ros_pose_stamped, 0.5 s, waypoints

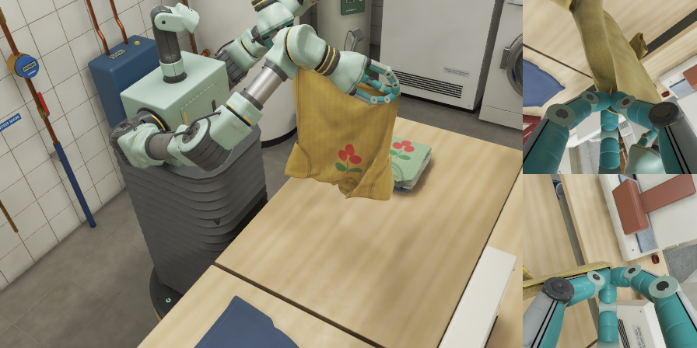R 655 35 1263, 72 45 -54, 66 -67 33, 0, tips 0 -6 147, 6 4 145, -7 1 148. L 396 56 1262, 54 -12 -84, 22 98 0, 0, tips 0 9 148, 7 -4 148, -7 -4 148. Base. Camera 1013 -897 1900, -47 59 -65, 83 56 -9
right_pose: {position: {x: 0.6547, y: 0.0347, z: 1.2631}, orientation: {x: -0.778, y: -0.404, z: -0.480, w: 0.039}}
right_gripper: {position: 0.0000}
right_thumb: {thumb_x: 0.0000, thumb_y: -0.0058, thumb_z: 0.1471}
right_index: {index_x: 0.0063, index_y: 0.0039, index_z: 0.1452}
right_middle: {middle_x: -0.0070, middle_y: 0.0013, middle_z: 0.1475}
left_pose: {position: {x: 0.3959, y: 0.0563, z: 1.2618}, orientation: {x: 0.105, y: 0.953, z: -0.031, w: 0.284}}
left_gripper: {position: 0.0005}
left_thumb: {thumb_x: 0.0000, thumb_y: 0.0086, thumb_z: 0.1478}
left_index: {index_x: 0.0066, index_y: -0.0038, index_z: 0.1483}
left_middle: {middle_x: -0.0072, middle_y: -0.0045, middle_z: 0.1478}
base: {forward: 0.0000, left: 0.0000, turn_left: 0.000}

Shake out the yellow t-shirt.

right_pose: {position: {x: 0.6547, y: 0.0348, z: 1.2631}, orientation: {x: -0.778, y: -0.404, z: -0.481, w: 0.038}}
right_gripper: {position: 0.0347}
right_thumb: {thumb_x: 0.0000, thumb_y: 0.0206, thumb_z: 0.1288}
right_index: {index_x: -0.0227, index_y: -0.0130, index_z: 0.1206}
right_middle: {middle_x: 0.0253, middle_y: -0.0147, middle_z: 0.1186}
left_pose: {position: {x: 0.3958, y: 0.0563, z: 1.2619}, orientation: {x: 0.105, y: 0.953, z: -0.030, w: 0.284}}
left_gripper: {position: 0.0392}
left_thumb: {thumb_x: 0.0000, thumb_y: -0.0204, thumb_z: 0.1281}
left_index: {index_x: -0.0277, index_y: 0.0158, index_z: 0.1168}
left_middle: {middle_x: 0.0268, middle_y: 0.0156, middle_z: 0.1174}
base: {forward: 0.0000, left: -0.0001, turn_left: 0.000}
